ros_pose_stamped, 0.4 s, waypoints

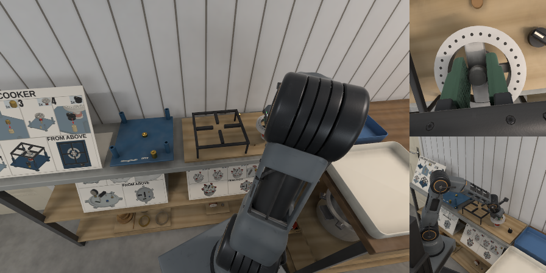R 379 -342 913, 44 -16 -88, -34 -94 0, 22. Base. Head -27 47. Camera 11 130 1408, 61 -31 -73, -45 -89 0
pose: {position: {x: 0.3786, y: -0.3416, z: 0.9126}, orientation: {x: 0.955, y: -0.170, z: 0.238, w: 0.041}}
gripper: {position: 0.0218}
base: {forward: 0.0000, left: 0.0000, turn_left: 0.000}
head: {pan: -0.471, tilt: 0.819}

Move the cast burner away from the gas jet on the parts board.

pose: {position: {x: 0.3676, y: -0.3370, z: 0.8959}, orientation: {x: 0.956, y: -0.170, z: 0.237, w: 0.040}}
gripper: {position: 0.0000}
